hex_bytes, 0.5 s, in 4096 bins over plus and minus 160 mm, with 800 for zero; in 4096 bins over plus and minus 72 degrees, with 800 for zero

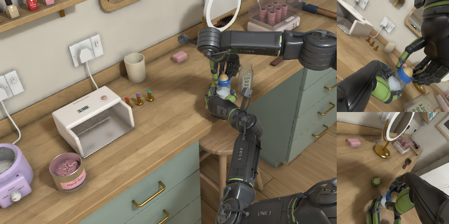R 120 707 992, 0 100 0, 54 0 84, 34, tips 15 20 124, 22 65 125, 5 73 125, -12 70 121, -28 66 109. L 128 761 979, 24 21 95, 97 0 -24, 43, tips 16 -16 125, 21 -73 126, 4 -74 126, -12 -72 121, -28 -66 109. Camera 820, -5 65 76, 100 8 0

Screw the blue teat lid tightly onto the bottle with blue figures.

7F57B87F38047EB4A94237E86288348079B781D7FE93A8197FA8FE8147F89297FA800801801800800800B42800800800800800800800800800800800800800800800
